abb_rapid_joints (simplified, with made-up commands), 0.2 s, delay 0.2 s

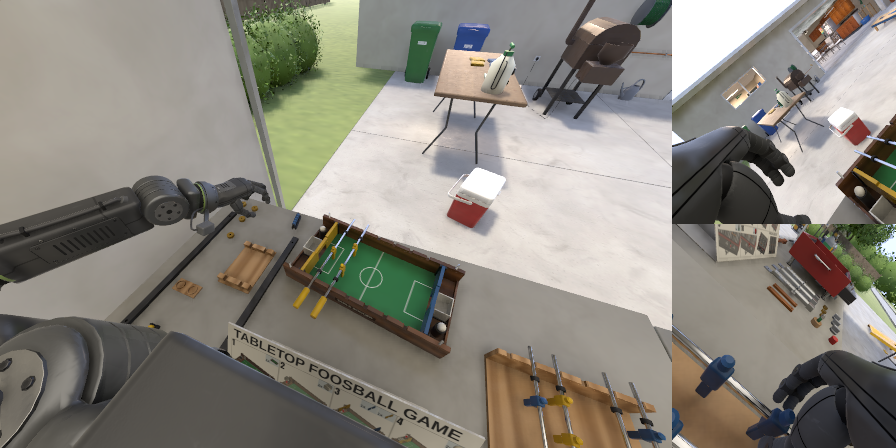R joints 40 102 -100 116 26 -59 145, 205 -567 69, 0 0 -100, 0 -100 0, 30, tips 12 18 104, 20 61 105, 5 61 105, -8 34 55, -18 33 50. L joints 102 107 -112 129 74 -23 7, 432 357 291, 38 -14 -91, -86 32 -41, 35, tips 13 -16 104, 20 -63 106, 5 -63 105, -8 -33 56, -18 -33 50. Torso joints 793. Base. Camera 125 28 681, 62 24 -75, 36 -93 0
T_ROB_R: MoveAbsJ [39.7,101.5,-99.8,116.1,26.2,-59.2,144.9], v10, fine, tool0;
T_ROB_R: g_MoveTo 30.3;
T_ROB_R: Set_thumb [12.4,17.8,104.4];
T_ROB_R: Set_index [19.6,60.6,105.2];
T_ROB_R: Set_middle [5.3,60.8,105.3];
T_ROB_R: Set_ring [-8.0,33.8,55.0];
T_ROB_R: Set_little [-17.8,32.5,49.7];
T_ROB_L: MoveAbsJ [101.6,107.3,-111.9,129.1,74.4,-23.0,7.0], v10, fine, tool0;
T_ROB_L: g_MoveTo 34.9;
T_ROB_L: Set_thumb [12.6,-15.6,104.5];
T_ROB_L: Set_index [20.1,-63.0,105.6];
T_ROB_L: Set_middle [5.2,-63.2,105.1];
T_ROB_L: Set_ring [-7.9,-33.5,55.6];
T_ROB_L: Set_little [-17.6,-33.2,49.6];
Set_torso [792.9];
Set_base [0.0,0.0,0.0];

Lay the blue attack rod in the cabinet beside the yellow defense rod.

T_ROB_R: MoveAbsJ [39.4,100.8,-100.3,115.6,25.5,-59.1,145.8], v20, fine, tool0;
T_ROB_R: g_MoveTo 30.0;
T_ROB_R: Set_thumb [12.6,17.4,104.5];
T_ROB_R: Set_middle [5.3,60.4,105.2];
T_ROB_R: Set_little [-17.6,32.5,49.7];
T_ROB_L: MoveAbsJ [101.6,107.3,-111.9,129.1,74.3,-23.0,7.1], v10, fine, tool0;
T_ROB_L: g_MoveTo 34.8;
T_ROB_L: Set_thumb [12.7,-16.2,104.5];
T_ROB_L: Set_index [20.1,-62.6,105.6];
T_ROB_L: Set_little [-17.4,-33.2,49.7];
Set_base [-0.1,0.0,0.0];
